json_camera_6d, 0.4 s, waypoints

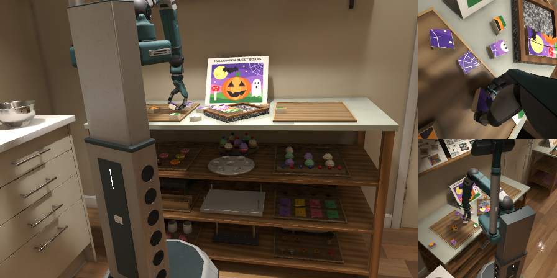R -186 -183 1735, -55 77 31, 81 59 -1, 38, tips 15 19 125, 21 72 126, 4 73 125. Base. Camera 402, -6 -95 -31
{"arm": {"position": [-0.186, -0.183, 1.735], "rotation": [0.192, -0.243, 0.951, 0.811, 0.586, -0.013], "gripper": 0.038, "thumb": [0.015, 0.019, 0.125], "index": [0.021, 0.072, 0.126], "middle": [0.004, 0.073, 0.125]}, "base": [0.000, 0.000, 0.000]}

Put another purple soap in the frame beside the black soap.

{"arm": {"position": [-0.174, -0.183, 1.736], "rotation": [0.560, -0.108, 0.822, 0.671, 0.641, -0.373], "gripper": 0.023, "thumb": [0.015, 0.027, 0.124], "index": [0.021, 0.069, 0.124], "middle": [0.004, 0.069, 0.124]}, "base": [0.000, 0.000, 0.000]}
